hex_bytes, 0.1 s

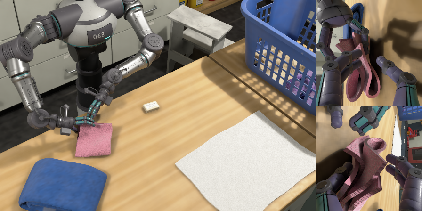R -179 1023 901, 88 42 21, 45 -89 -13, 41, tips 0 -27 96, 8 25 97, -8 26 97. L -181 1033 956, -38 33 -86, -4 93 37, 17, tips 0 15 96, 8 -14 97, -8 -14 97. Camera 1076, 4 71 70, 100 -5 0

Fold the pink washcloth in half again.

8008008008008008008388008008008008008008008008007F97E18478627F87AFCD4800800800800800800800800800
